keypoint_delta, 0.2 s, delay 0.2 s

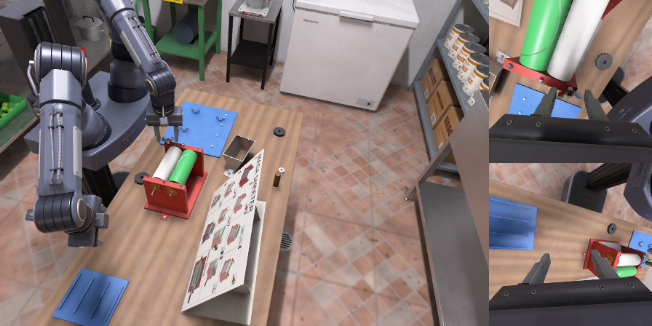R -306 728 427, -3 91 42, -7 -42 90, 72. L -202 772 808, 0 100 0, -99 0 -10, 49. Base. Camera 933, 6 73 68, 100 -8 0

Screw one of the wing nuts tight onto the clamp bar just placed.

R500500500 L499500500521500502479499499
